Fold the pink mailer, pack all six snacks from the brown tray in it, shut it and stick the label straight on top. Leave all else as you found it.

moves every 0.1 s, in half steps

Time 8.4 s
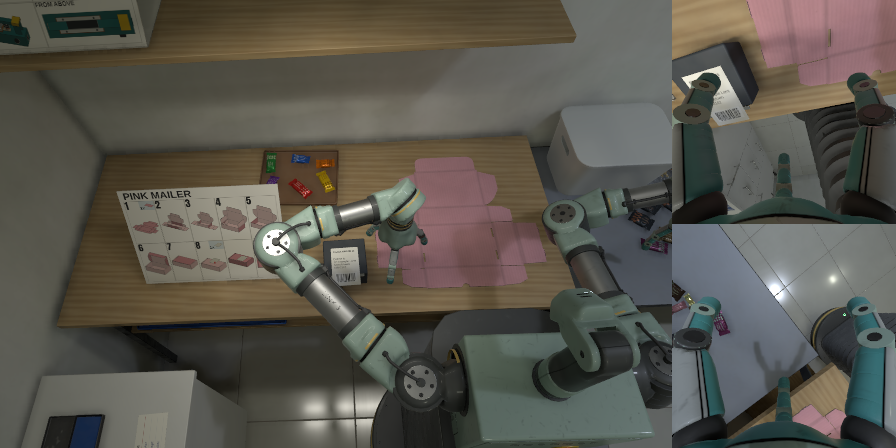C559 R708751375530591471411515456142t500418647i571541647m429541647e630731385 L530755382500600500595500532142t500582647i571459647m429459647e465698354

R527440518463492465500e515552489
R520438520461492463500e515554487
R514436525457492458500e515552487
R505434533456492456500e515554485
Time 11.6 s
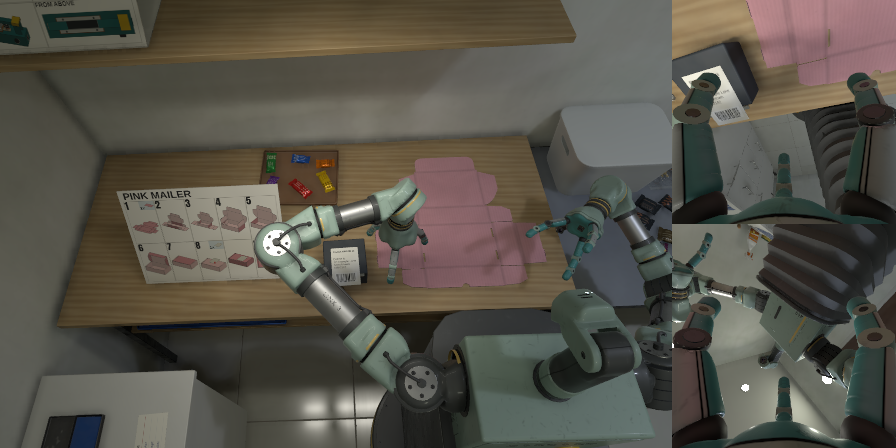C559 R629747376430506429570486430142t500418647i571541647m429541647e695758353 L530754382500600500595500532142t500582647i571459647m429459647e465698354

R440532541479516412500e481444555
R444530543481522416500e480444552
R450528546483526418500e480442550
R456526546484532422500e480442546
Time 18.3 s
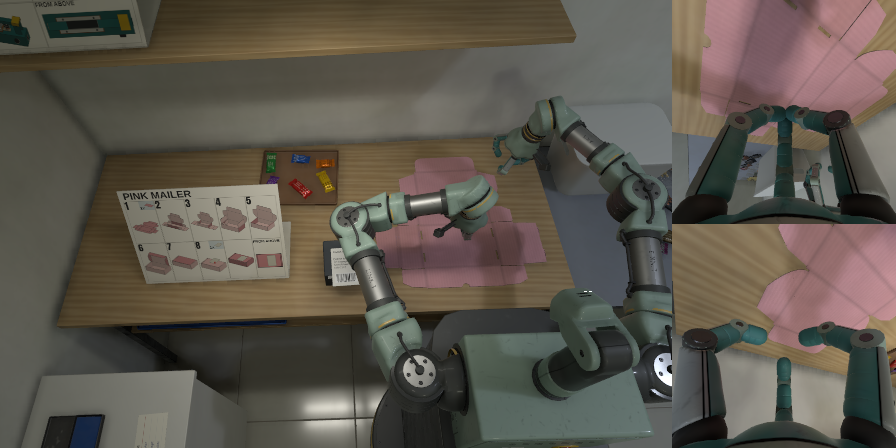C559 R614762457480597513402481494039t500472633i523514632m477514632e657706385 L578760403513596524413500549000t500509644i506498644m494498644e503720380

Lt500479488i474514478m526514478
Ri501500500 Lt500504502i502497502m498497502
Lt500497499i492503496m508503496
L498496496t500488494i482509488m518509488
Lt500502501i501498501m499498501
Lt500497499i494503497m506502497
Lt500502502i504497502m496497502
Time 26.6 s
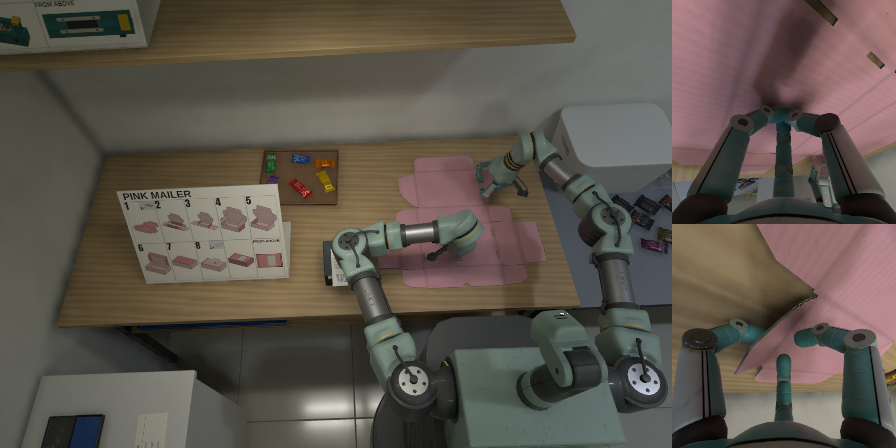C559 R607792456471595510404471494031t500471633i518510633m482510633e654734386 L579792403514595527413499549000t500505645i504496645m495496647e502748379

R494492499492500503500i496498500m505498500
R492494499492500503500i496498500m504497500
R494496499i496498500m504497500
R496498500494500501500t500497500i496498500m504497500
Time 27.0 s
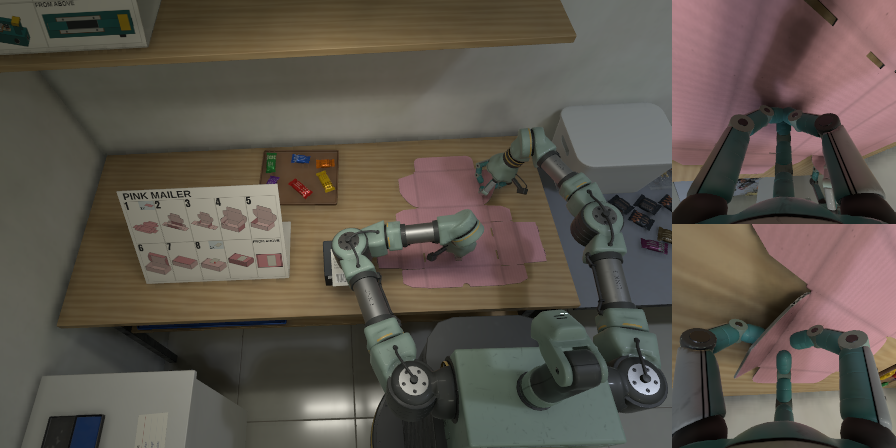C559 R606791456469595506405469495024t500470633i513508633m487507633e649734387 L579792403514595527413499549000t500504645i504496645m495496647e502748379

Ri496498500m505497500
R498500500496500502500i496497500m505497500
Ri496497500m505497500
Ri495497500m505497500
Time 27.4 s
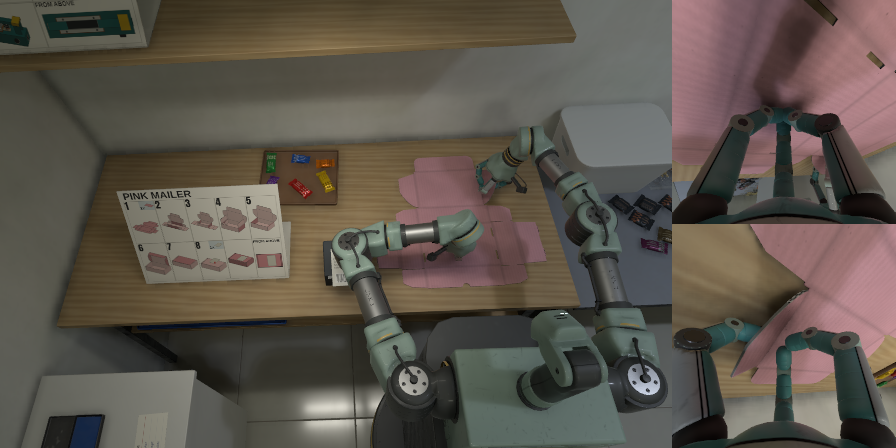C559 R606791457468595504405468496019t500467634i509505633m493504633e646734387 L579792403514595527413499549000t500504645i504496645m495496647e502748379

R502500498i495498500m504498500
Rt500500501i497499499m501500499
Rt500506499i494497495m507497494
Rt500514494i486492486m515492485
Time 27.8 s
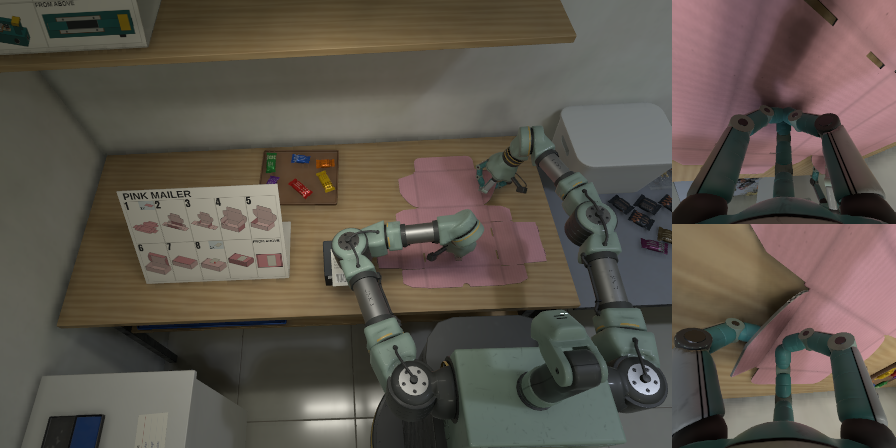C559 R606791457468595504405468496014t500469634i507503632m494501632e646734387 L579792403514595527413499549000t500504645i504496645m495496647e502748379

Rt500520489i479489477m522488476
Rt500517490i478489476m523490476
Rt500516491i474490478m526490477
Rt500514493
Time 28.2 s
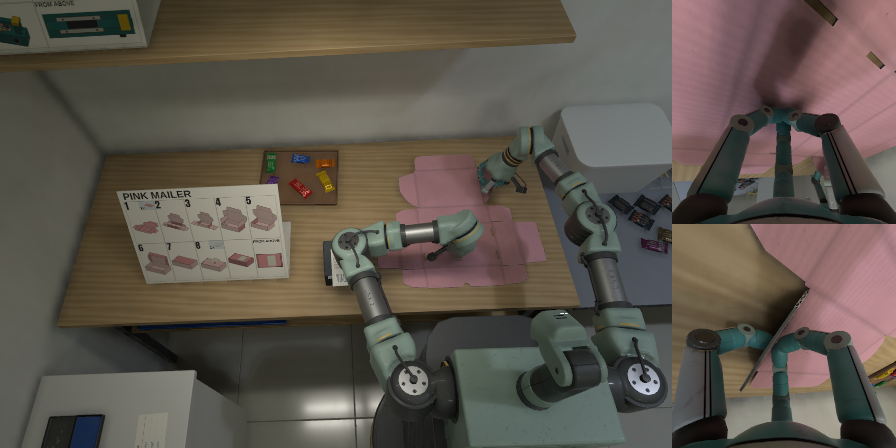C559 R605791457468595504405468496005t500479630i505498631m495497631e646734387 L579792403514595527413499549000t500504645i504496645m495496647e502748379

Rt500515492i474490477m527490476
R506496495502500500500t500516490i472489474m527490474
R507484487509500507500t500516490
R508472479517500513500t500516490 Lt500472479
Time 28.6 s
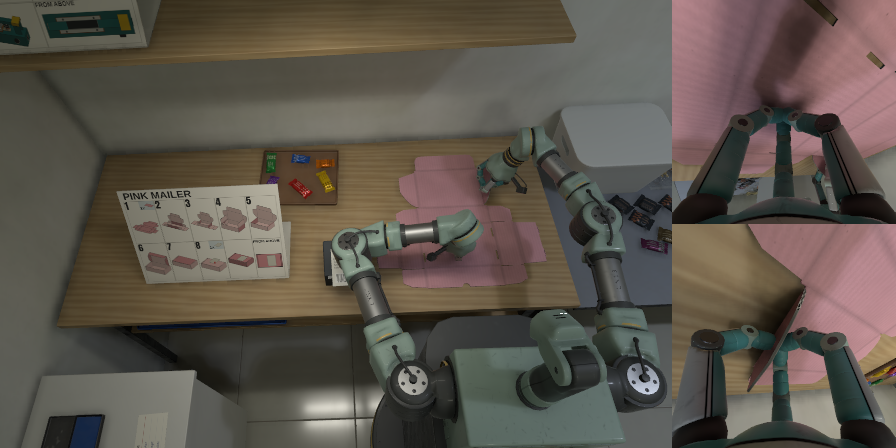C559 R605790456466594507406466494003t500482630i504498633m495497633e649734387 L579792403514595527413499549000t500504645i504496645m495496647e502748379

R508464475523498518500i473489472m528490472
R509460469526496522500t500516489
R507454460534490527500m528489471
R508450451540484531500
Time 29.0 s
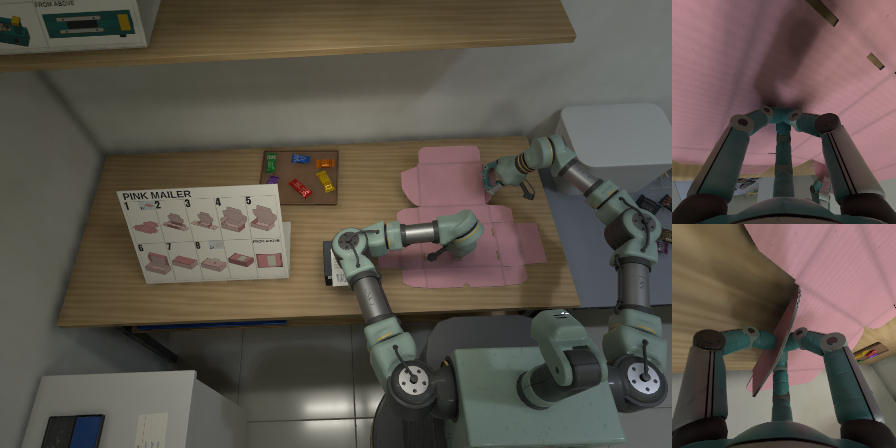C559 R606783452454586521411457484003t500483631i504498633m495497633e669735382 L579792403514595526413499549000t500504645i504496645m495496647e502748379

R509446443545478532500
R510448435546474528500
R508452430548470522500
R506462426547466516500 L500538496
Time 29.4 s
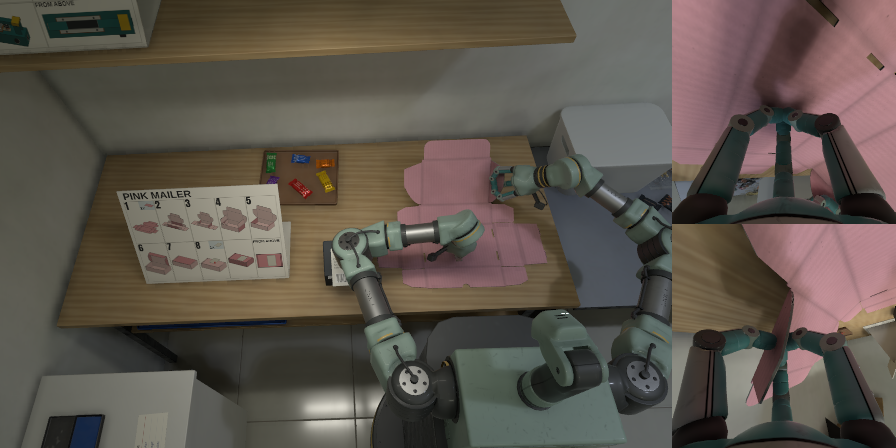C559 R607773443438570535423453458003t500483631i504497633m495497633e689741372 L579792403514595526413499549000t500504645i504496645m495496647e502748379

R506472426547464512500
R508482424548462506500
R508490424546460500500
R509500422547460494500
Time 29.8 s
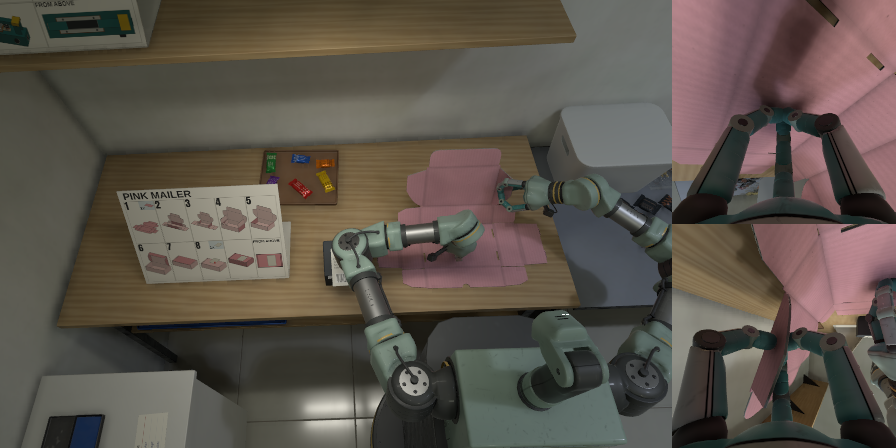C559 R609768432428557539436468430003t500482631i504497633m495497633e700745363 L579792403514595527413499549000t500504645i504496645m495496647e502748379

R509508422545462490500
R509516422543464486500
R508526424544466482500
R506532430538470479500
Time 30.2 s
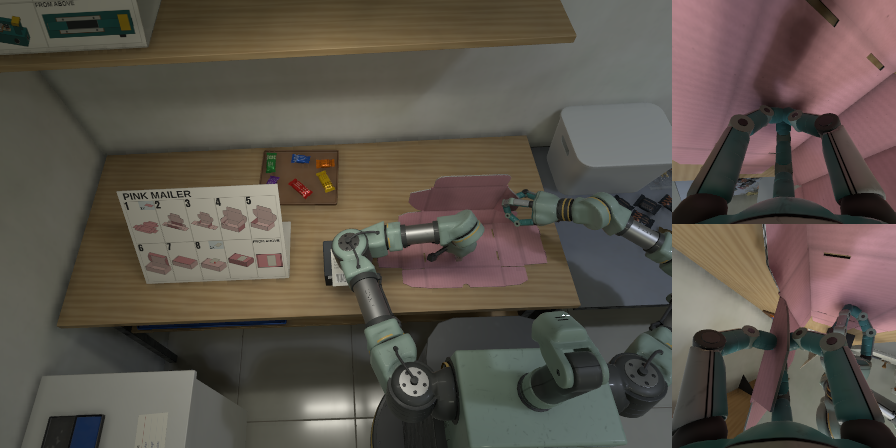C559 R610767420425552540451495413003t500483631i504498633m495497633e708747355 L579792403514595527413499549000t500504645i504496645m495496647e502748379

R505536438526478482500
R505538446513484485500
R504540454505488486500e511500483
R504544458501490486500e509500487
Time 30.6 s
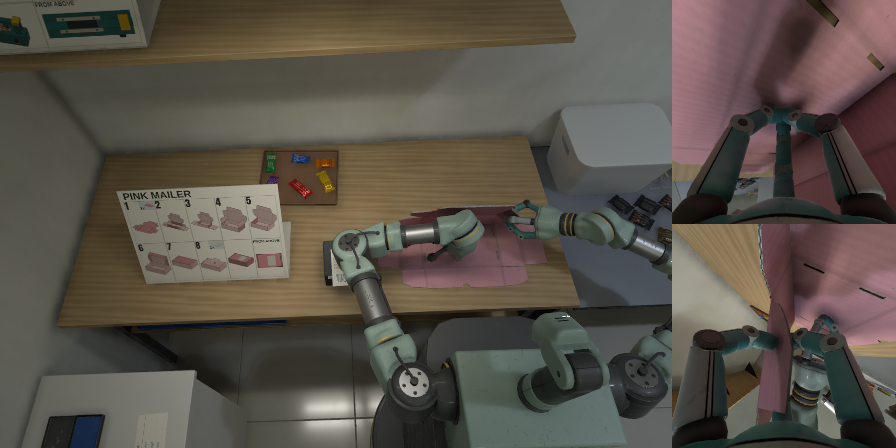C559 R610770411426554540459511409002t500483630i504498633m495498634e712747350 L579792403514595527413499549000t500504645i504496645m495496647e502748379

R503552462497490488500e509498489
R505560466493490489500e505510490
R504568472489490491500e502510494
R504568480487492491500t500516491e498516498
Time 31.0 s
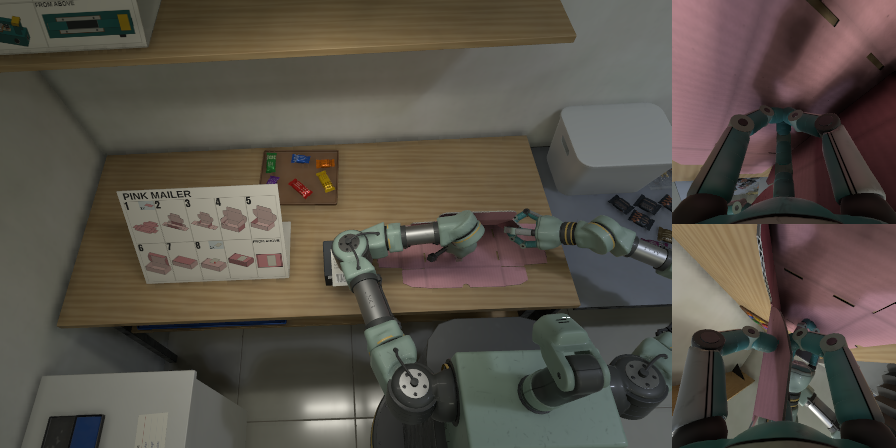C559 R611775406427557537465515408002t500484627i503499633m494498634e713746348 L579792403514595527413499549000t500504645i504496645m495496647e502748379

Rt500514493
R501546494i474488471
R500544496488498499500m530489470
hold
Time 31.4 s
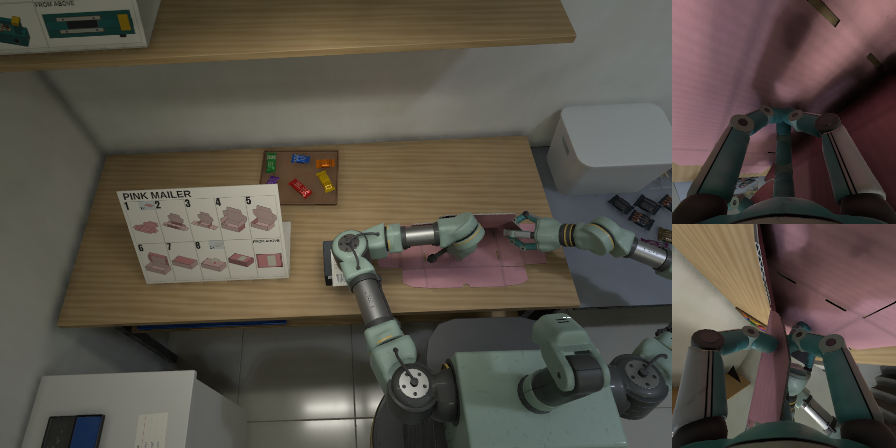C559 R611776405428559536466516407002t500483627i502499633m493497634e713747348 L579792403514595529413498549000t500504645i504496645m495496647e502748379

hold
hold
hold
R499518512490504503500
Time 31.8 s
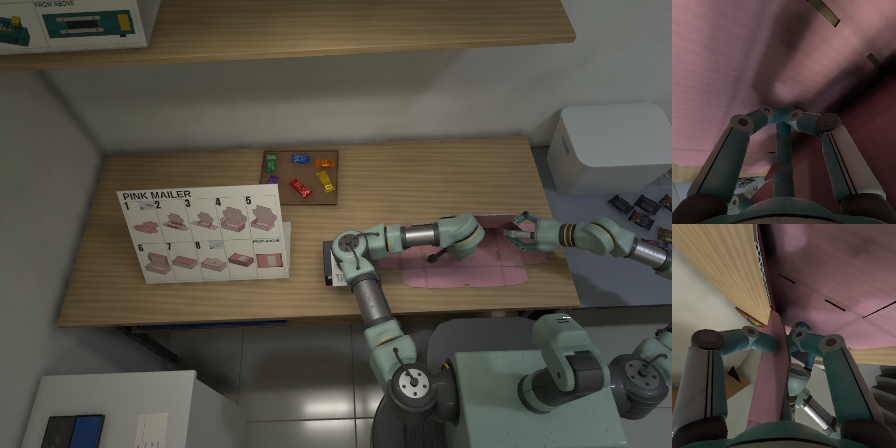C559 R611776405428559536466515407002t500483627i502499633m493497634e714747348 L579792403514595530413498549000t500505645i504496645m495496647e502748379

R496496528491510509500 L500538498
R490478551489518517500
R484464573482528525500
R479466587464548527500
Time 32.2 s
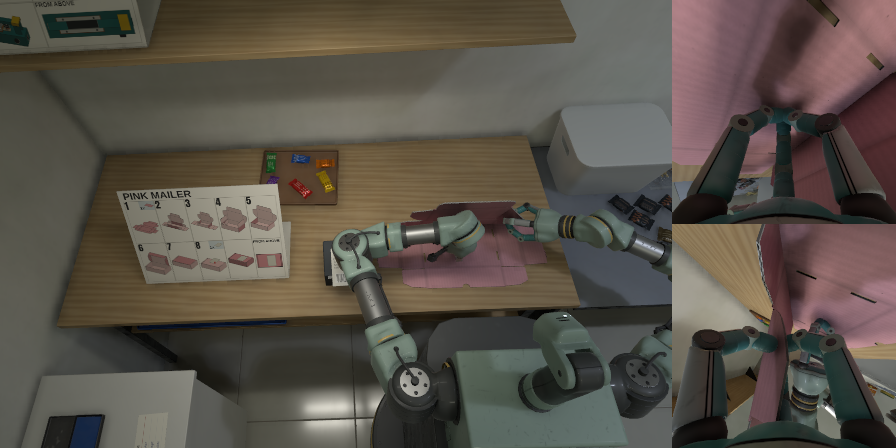C559 R611772413428555541454506411002t500484628i502499634m493498634e712747350 L579792403514595527413499549000t500504645i504496645m495496647e502748379

R477470586450562526500
R479480562458552519500
R483488535475532512500
R489494513492512505500
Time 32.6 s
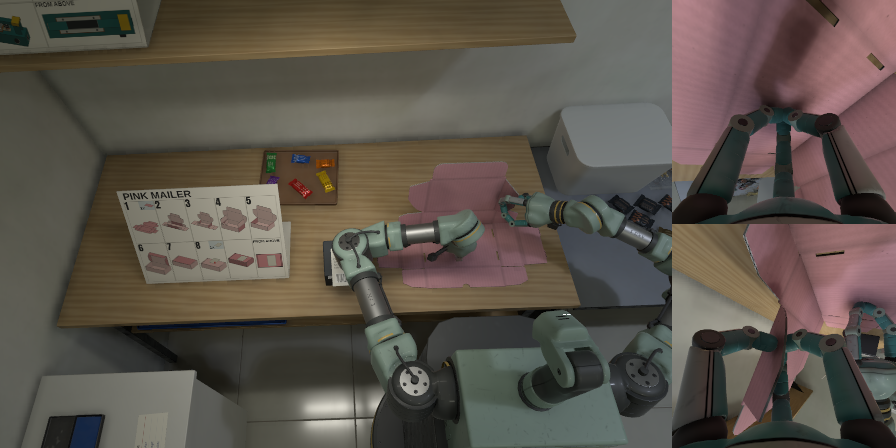C559 R609769423434558548433483428002t500483629i503499634m494498634e706747358 L579792403514596526413499549000t500504645i504496645m495496647e502748379

R492496503
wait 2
R496494498t500508496i485493486m517494486
R501490494t500500499i499500500m501500500
R511480487t500499500i501501500m499501500
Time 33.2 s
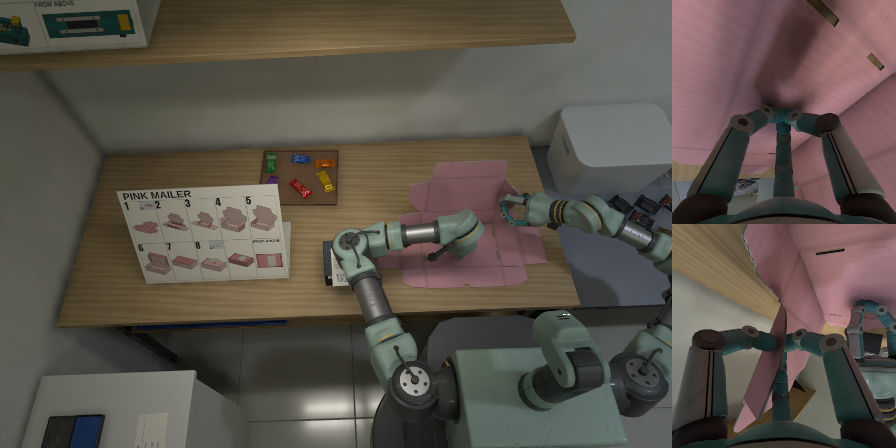C559 R609768423434558548432482429004t500483629i503498634m493497635e706747358 L579792403514595526413499549000t500504645i504496645m495496647e502748379

R524472480t500498500i502502500m498502500e524478478
R538466473t500497500i502502499m498502499
R544466474500496498500t500492501i508506499m493507499
R548486498505480490500t500485502i516511498m487512498e524474474
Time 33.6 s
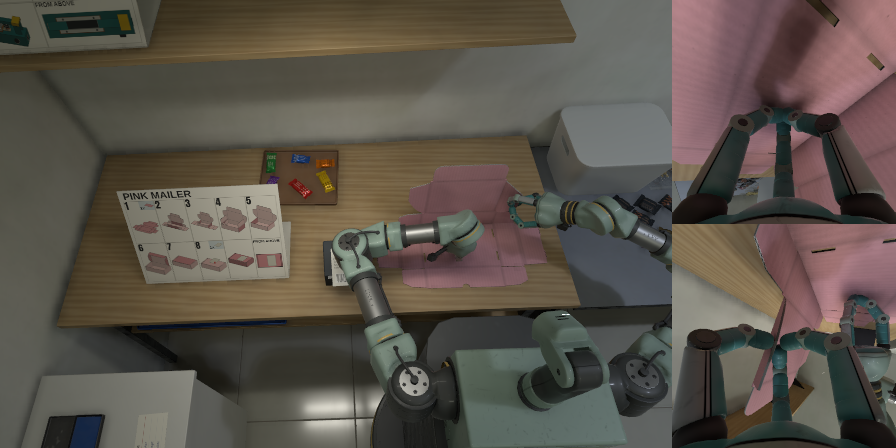C559 R614763419434558548433483428011t500478630i507501634m489500634e710743353 L579792403514595527413499549000t500504645i504496645m495496647e502748379

R548512528512462481500t500486504i514510499
R550532554516448475500t500494503i509507499m493507499
R549538562518440471500t500503501
R549538564518436471500t500507499m500502500
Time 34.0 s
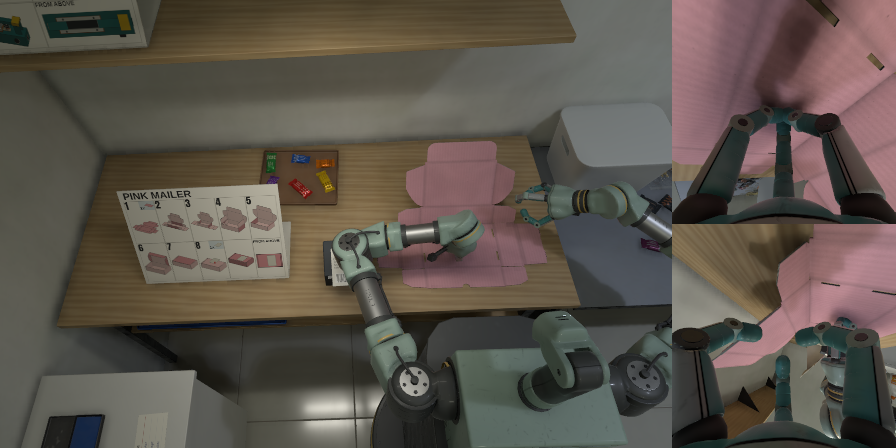C559 R622767425431563535451495413038t500467633i520511633m479511633e710741354 L579792403514595526413499549000t500504645i504496645m495496647e502748379

R549540564521434470500t500508499
R549542566521432470500t500506500
R547542566521432468500t500504500
R536532551516448475500
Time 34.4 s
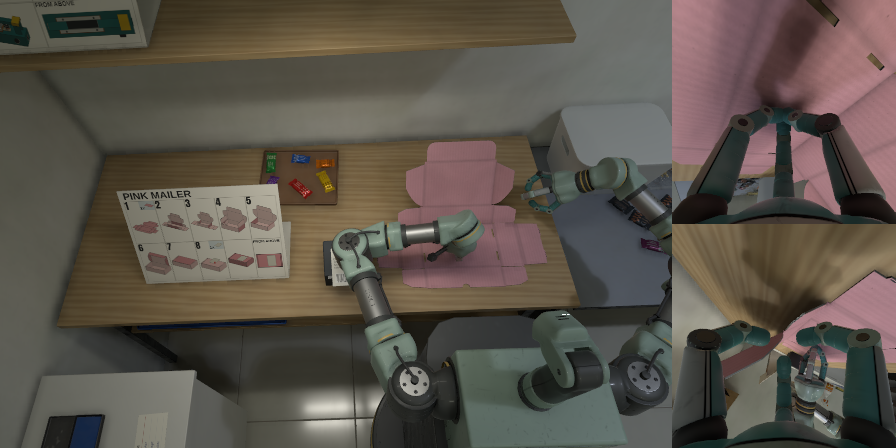C559 R631774435433572516488511401033t500475633i521511632m479512633e701739363 L579792403514595526413499549000t500504645i504496645m495496647e502748379

R521518532511468485500
hold
hold
hold
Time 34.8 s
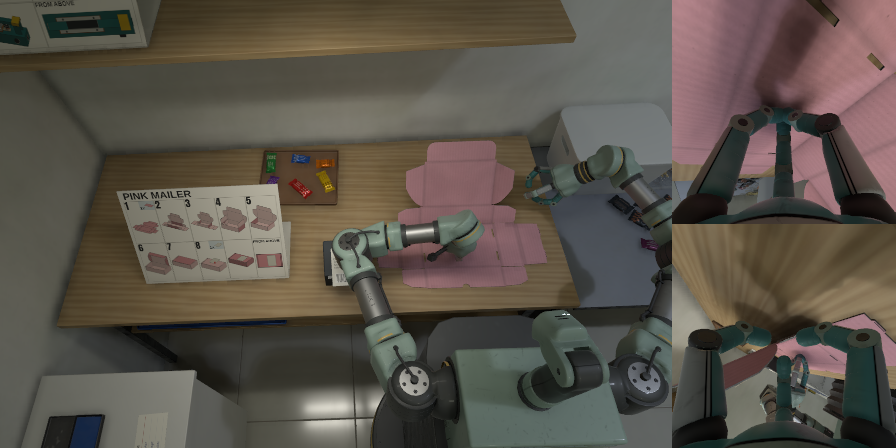C559 R633777439435576510503516401032t500476633i521511632m479512633e696738367 L579792403514595526413499549000t500504645i504496645m495496647e502748379

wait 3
R498500502
hold
hold
R498500500
hold
R498500500
hold
R498504504t500504500i496498500m505497500
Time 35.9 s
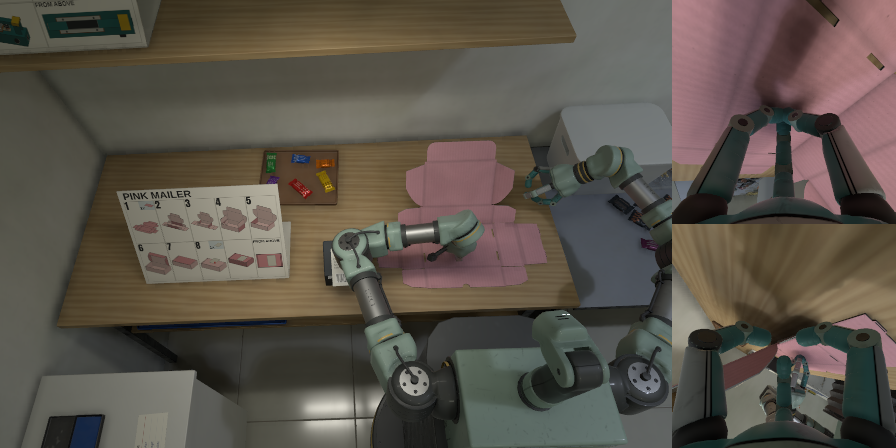C559 R633777439436576511503516401032t500476633i521511632m479512633e696738367 L579792403514595526413499549000t500504645i504496645m495496647e502748379

R495512514504502500500
R490520521506502501500t500504500i496498500m505497500
R488524529508502501500t500504500i496498500m505497500
R485524533508502499500i496498500m505497500
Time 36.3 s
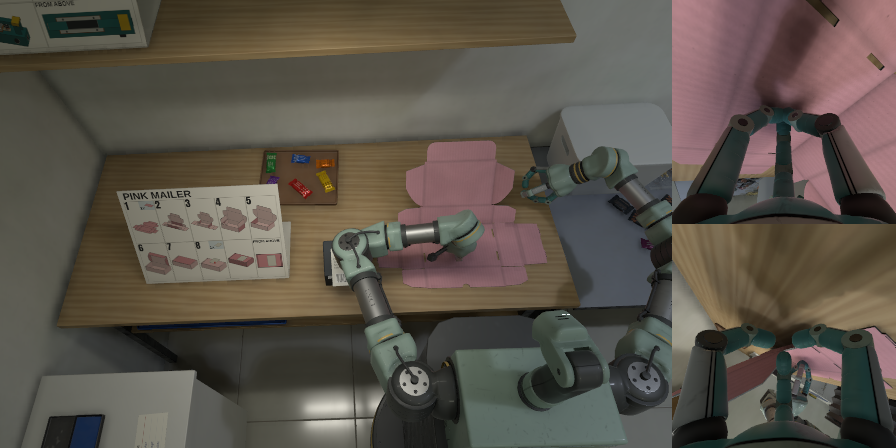C559 R632780442435575514502520402020t500481633i516509633m486508633e695740369 L579792403514595526413499549000t500504645i504496645m495496647e502748379

R485522535510502499500t500504500i496498500m505497500
R485520533t500504500i496498500m505497500
R490512521506502501500t500504500i496498500m505497500
R495506512t500504500i496498500m505497499
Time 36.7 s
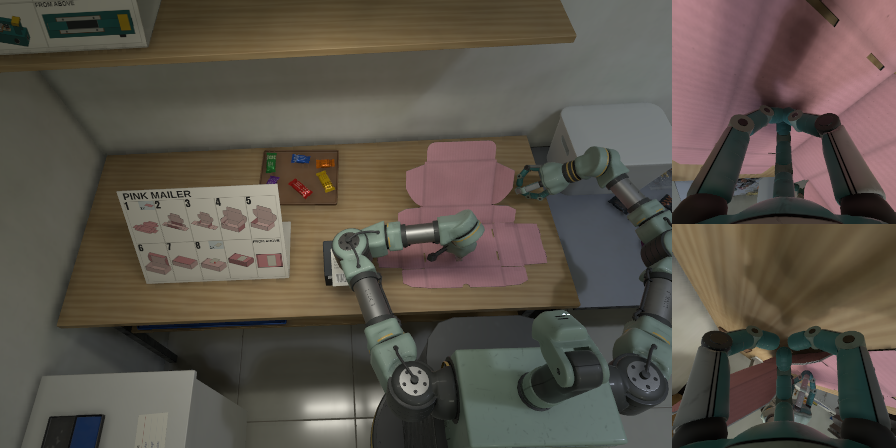C559 R630783447436575517501524403009t500486633i511506633m492505633e691742371 L579792403514595526413499549000t500504645i504496645m495496647e502748379

R500502504502500500500t500505500i496497500m505497499
Rt500505500i496497500m504498500
Rt500505500i496497500
Rt500505500i495498500
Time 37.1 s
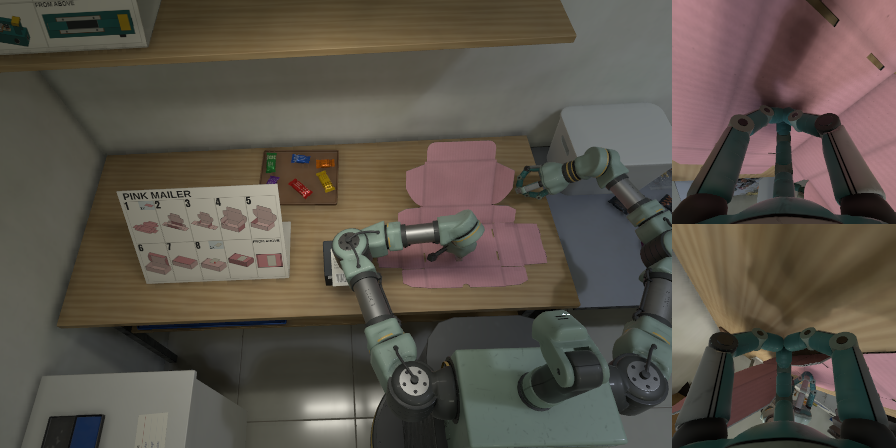C559 R630783448436575518501524403000t500491634i508504634m494503634e691742371 L579792403514595526413499549000t500504645i504496645m495496647e502748379

Rt500502499i497499498m503498498
Rt500507495i490495492m511494492
Rt500514488i482490482m519489482
Rt500520483i475486473m525485472
hold
R498500500i476487475
R478502502494500499500 L501538494502500500500
R446504503486500497500 L501538492510500501500
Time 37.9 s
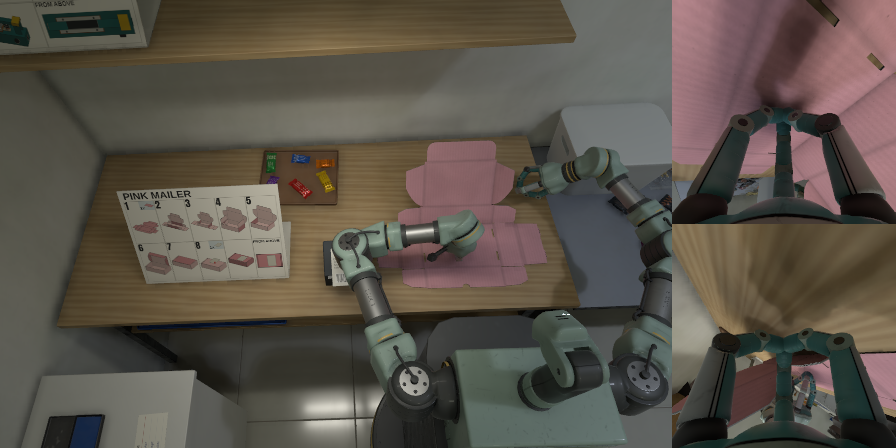C559 R629783447436575517501524403000t500494632i506503632m496503633e690742371 L579792403514595527413499549000t500504645i504496645m495496647e502748379

R417506503480500496500 L501538490518502502500e494506498
R403508502476500494500 L499536488522502502500e494492499
R400508500476502494500 L499534488524502502500e496486500
R400506498477502492500 L501534488522500502500e500486502
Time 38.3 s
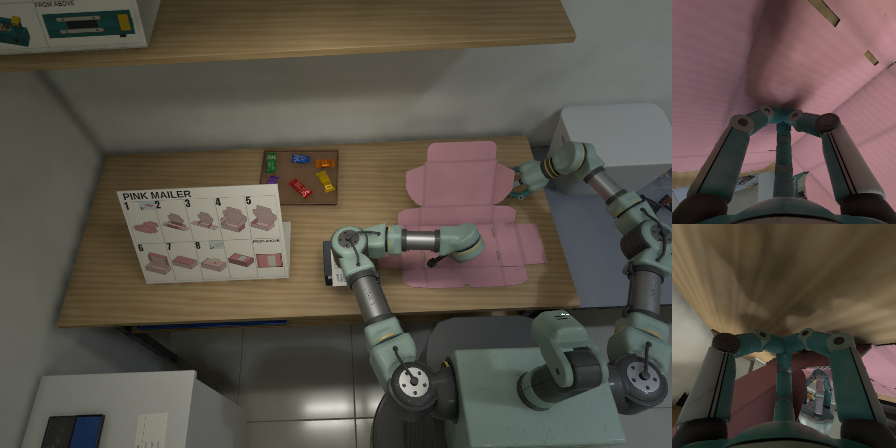C559 R615785448438578508502511401000t500494632i506503632m496503633e678740378 L579792402514590541413491549000t500505645i504496645m494497647e501744379

R415500479477502484500 L501532490516500501500e500490502
R440496451478500470500 L499532492
R460490428481500460500
R467490417482498454500
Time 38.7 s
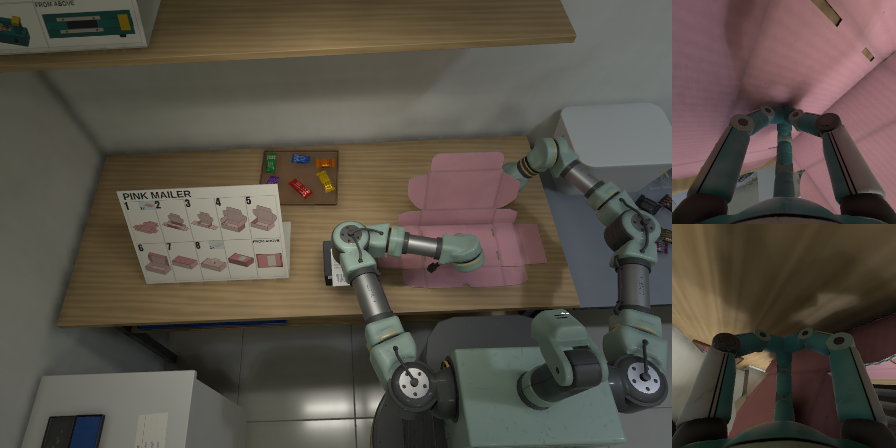C559 R603785441449586498502498400000t500494632i506503632m496503633e670735382 L579793402514586549413487548000t500505645i503497644m494497647e502740379

R459492414484498452500
R449494415486496451500
R449502415492496453500
R457512416497496460500
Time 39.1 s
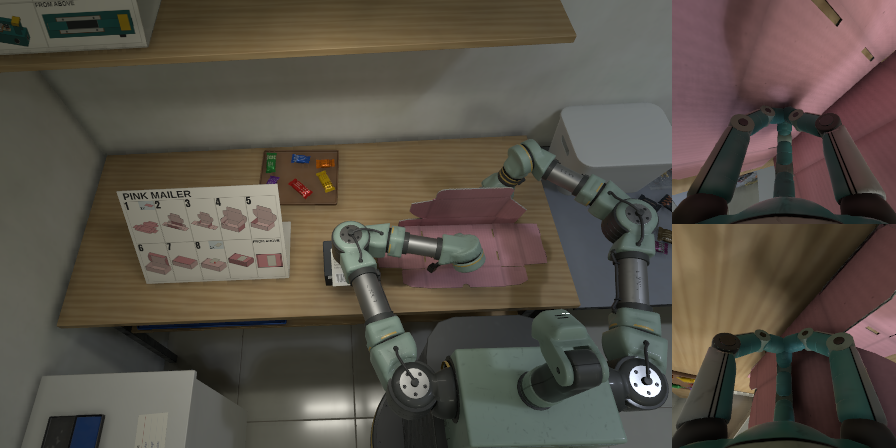C559 R597784427474596490502490401000t500494632i506502632m496503633e662726384 L579793402514586549413487548000t500505645i503497644m494497647e501740379

R474524428500498472500
R488528447
R497530464499500494500
R499532470
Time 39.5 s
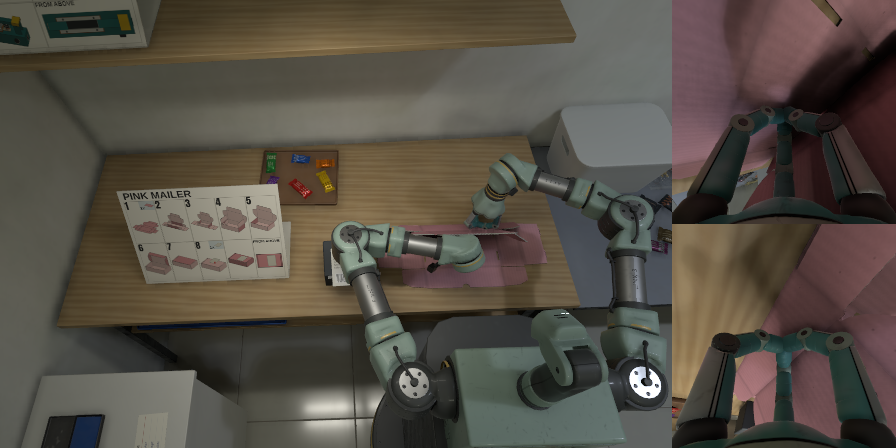C559 R594787418486599491502491400000t500493632i506501632m496502633e660724384 L579793402514586549413487548000t500505645i503497644m494497647e501740379

R498534472
R498538472
R498538474
R500538476
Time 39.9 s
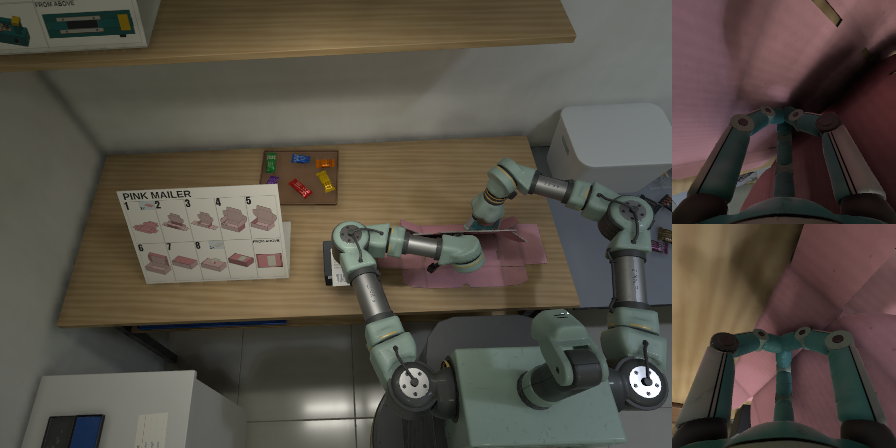C559 R594789416488599491503491400000t500492632i507498632m496502632e660724384 L579793402514586549413487548000t500505645i503497644m494497647e501740379

R499530484
R501520490
R500512498
R501502506m523487474
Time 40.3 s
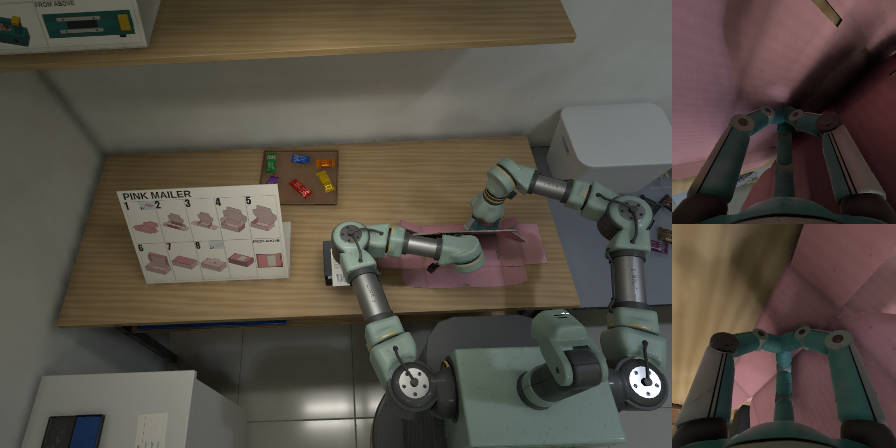C559 R594789416488599490503490401000t500492632i507498632m497502632e660724384 L579793402514586549413487548000t500505645i503497644m494497647e501740379

R506490529499504510500
R509480559503504516500
R521478584506504529500
R532480597507504539500
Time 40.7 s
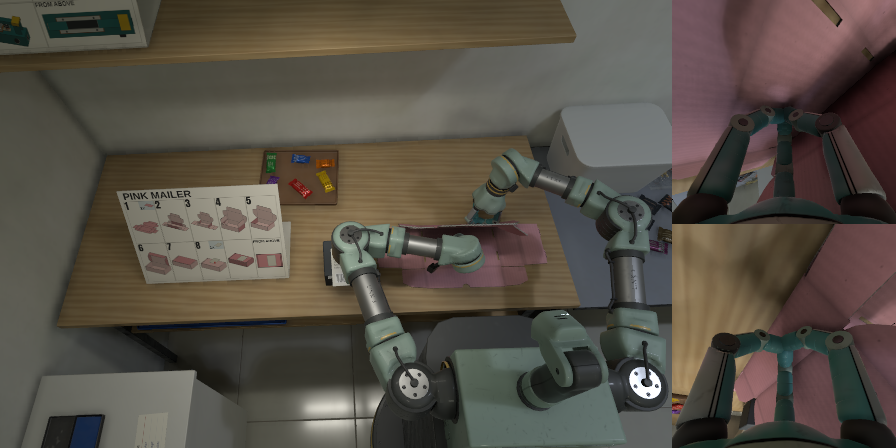C559 R594786423481598490502490400000t500493632i507500632m497503632e659725384 L579793402514586549413487548000t500505645i503497644m494497647e501740379

R555486589510504547500
R574494576516502551500
R589502562521502556500
R596506552523502556500
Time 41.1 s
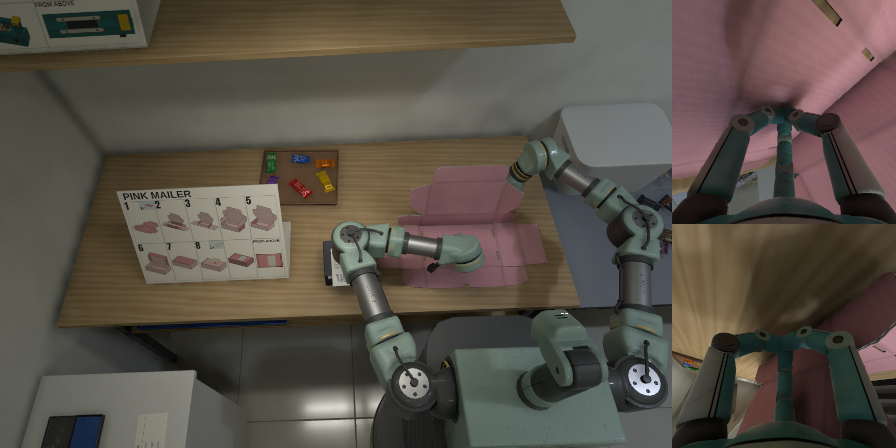C559 R604785437455589497503498400000t500494632i507500632m497503632e671733381 L579793402514586549413487548000t500505645i503497644m494497647e501740379

R577506537518502544500
R546502522
R517500507505500510500
R502498502
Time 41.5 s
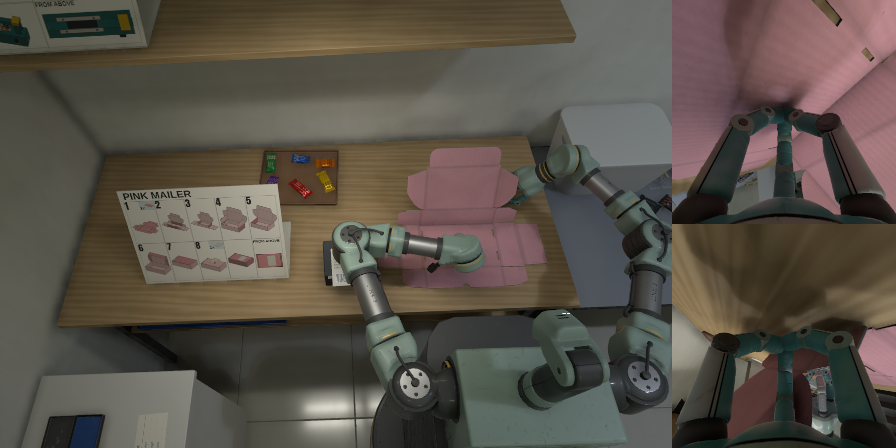C559 R613785442439579504502506400000t500494632i507500632m497503632e681740377 L579793402514586549413487548000t500505645i503497644m494497647e501740379

hold
hold
R517504513506484478500t500517485i477490476m521486475 L498530496486500501500
R532508525509470459500t500506492i487496487m510493486 L500530498478500500500
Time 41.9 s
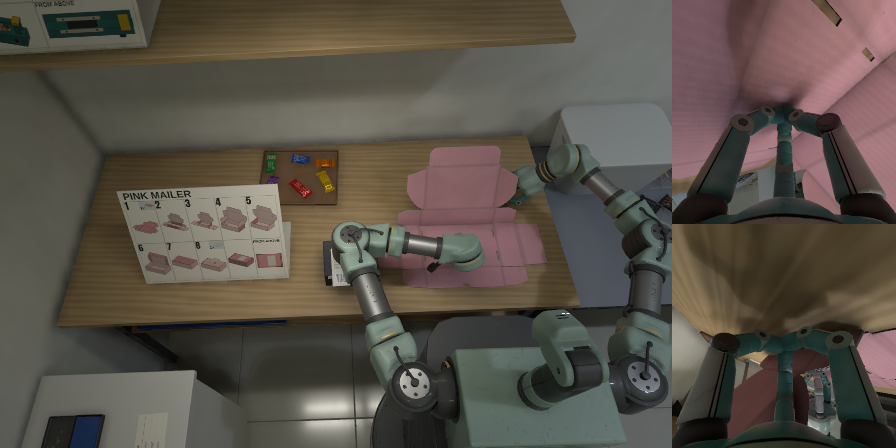C559 R615786443442582503506508401000t500493632i507500632m497503632e680740377 L579793402514587547413488548000t500505645i504497644m494497647e501740379

R532504525509470461500t500490500i506507498m490504498 L500530498470500501500
R521502516506480472500t500481501i517513501m479511500 L500532498468500501500
R525504516507478468500t500480503i517513503m480510502 L500532498468500501500
R532510523510468455500 L502532498468500499500
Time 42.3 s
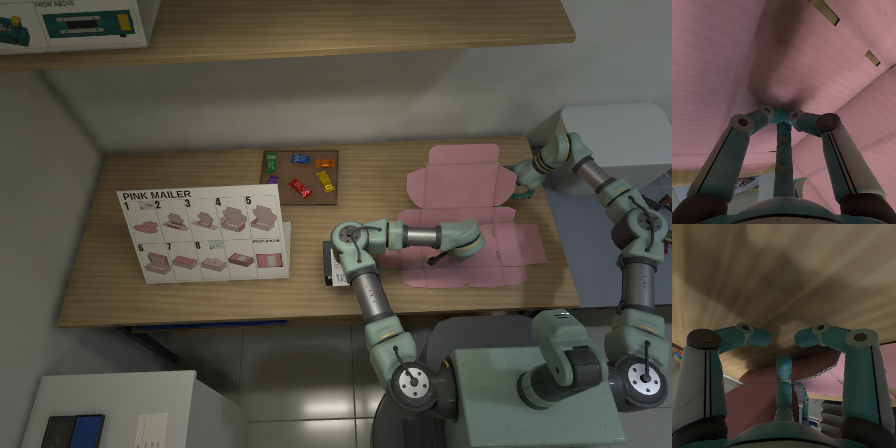C559 R620787447460592500523510403034t500474633i521512632m479512632e672733381 L579792402513593533413495549000t500505645i504496645m494497647e501740379

R532516521512462447500t500495500m493504501 L502534498468500499500
R527524508510466449500m498502500 L502534498468500499500
R532520477503494466500m499501500 L502534496476500500500
R539510447498522482500
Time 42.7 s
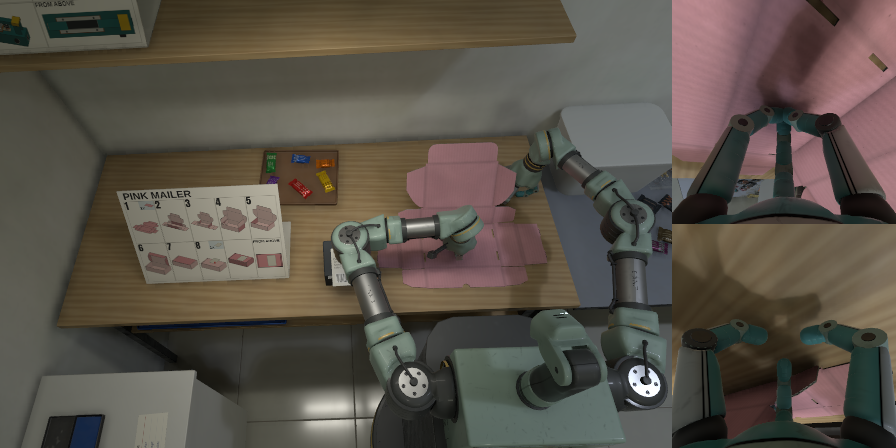C559 R626791447485599500538506408041t500472633i524514633m475514632e663728384 L579792403514597521413502549000t500505645i504496645m494497647e502741380

R543502423495546494500
R534498410492556499500
R522498406490562499500
R510498405490564501500
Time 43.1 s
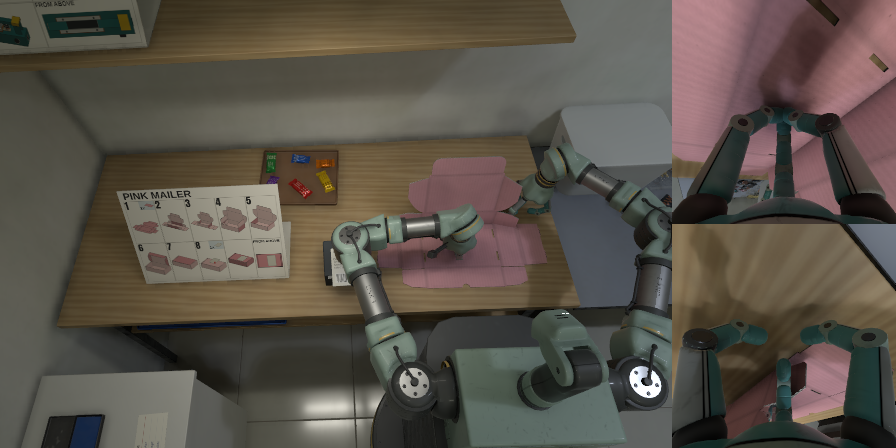C559 R631791433486599500507501400041t500472633i524514633m475514632e680726377 L579792403514597520413502549000t500505645i504496645m495497647e502741379

R498498407490566499500
R487498411490568501500
R476500422488568501500
R469500433488568501500
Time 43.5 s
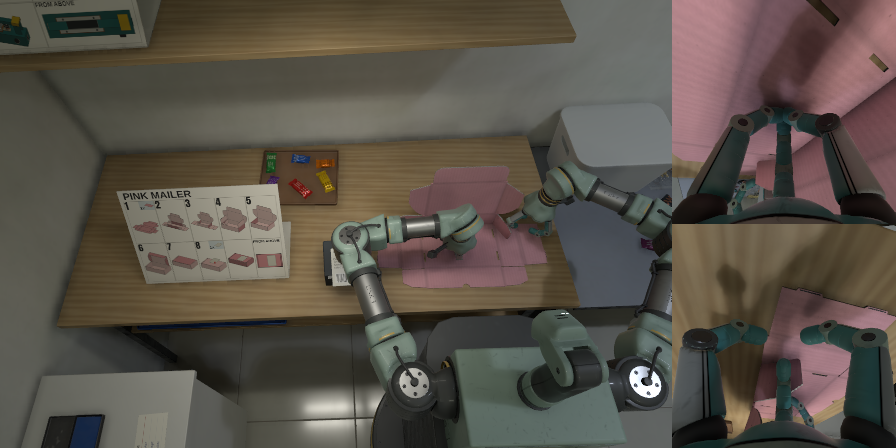C559 R629790418486599501469496405041t500472633i524514633m476514632e690727372 L579792403514597520413502549000t500505645i504496645m495497647e502741379

R462500447488568499500
R466496453490564499500m500501501
R507478460494546499500
R553456464496528500500
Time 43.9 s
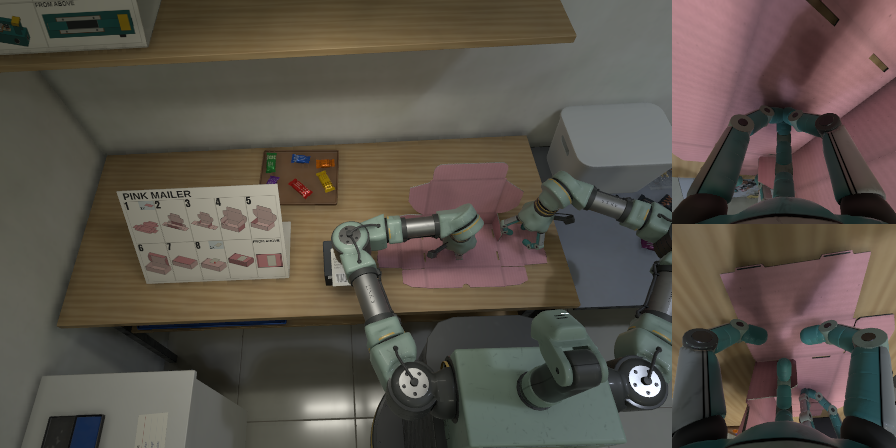C559 R626789411487599500439492421041t500472633i524514633m476514633e691729371 L579792403514597520413503549000t500505645i504496645m495497647e502741380

R562446457492532501500
R537450443488548501500
R502464432484564503500
R480472430482572500500m500500499
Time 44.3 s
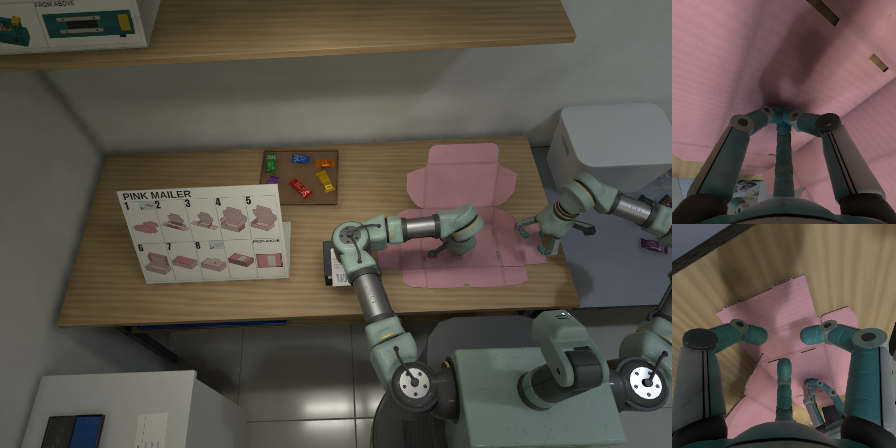C559 R632781401485599498420487441041t500472633i525514633m476515633e699725364 L579792403514597520413502549000t500505645i504496645m495497647e502741379

R468478429480574500500
R464482429480576500500
R462492429480576502500
R466504431482570502500
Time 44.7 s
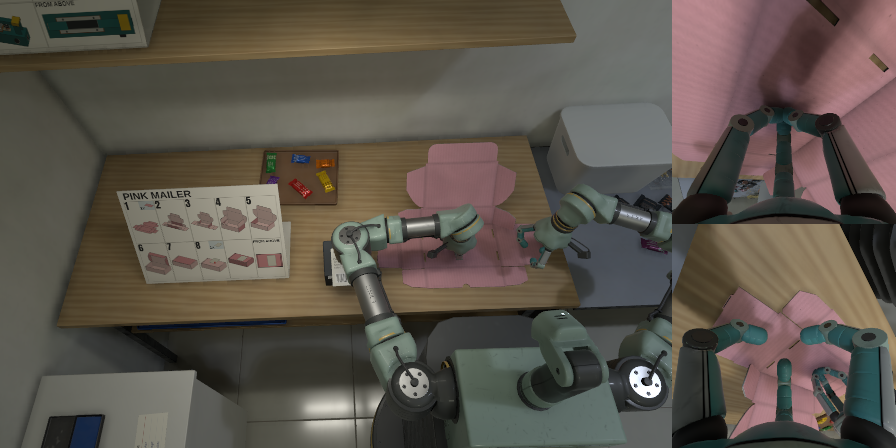C559 R626779389483598494403482482041t500472633i525514633m476515632e700727364 L579792403514597520413502549000t500505645i504496645m495497647e502741380

R474532446486550503500
R483552462
R492550479
hold
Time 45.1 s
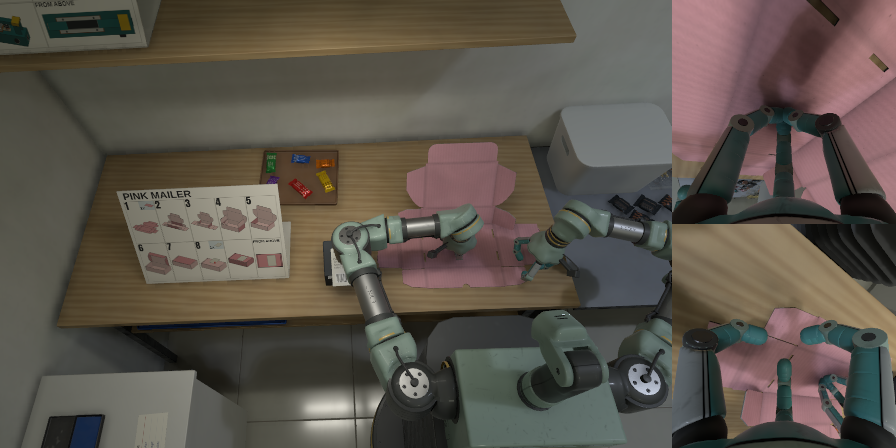C559 R623786383481598493402481499041t500472633i525514633m476515632e700733364 L579792403514597520413502549000t500505645i504496645m495497647e502741380

hold
hold
hold
R502516500500502500500 L503536492
R502532500e502512498 L503538492
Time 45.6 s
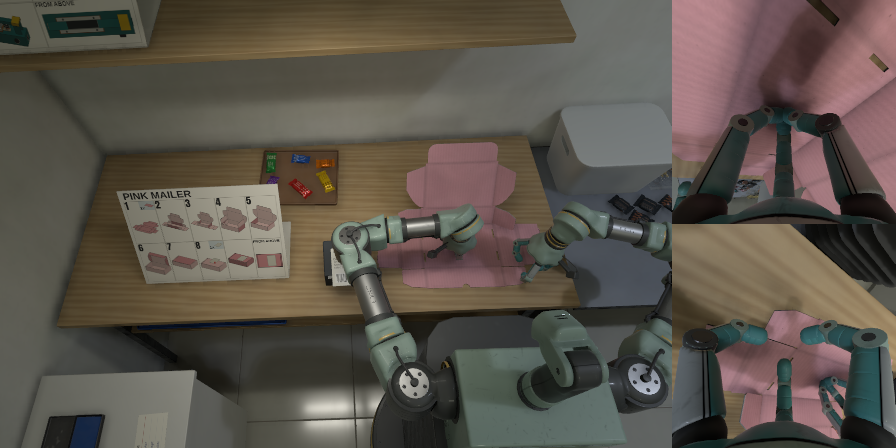C559 R623787382481598493402481499041t500472633i525514633m476515632e700734364 L579792403514597520413502549000t500505645i504496645m495497647e502741380

R504542500 L503540492
R502540500 L503542492
R502532500
R500526500
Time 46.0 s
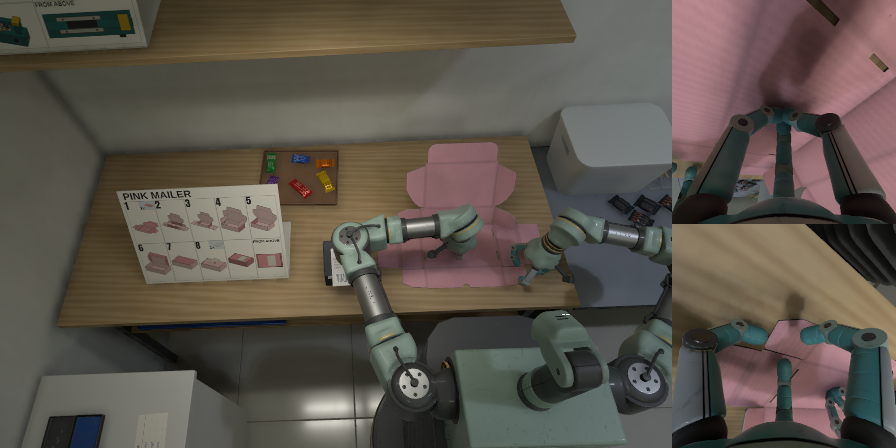C559 R623794382481598493402481500041t500472633i525514633m476515632e701737364 L579792403514597520413502549000t500505645i504496645m495497647e502741379

R498516502
R494508501
R486502501
R478502500
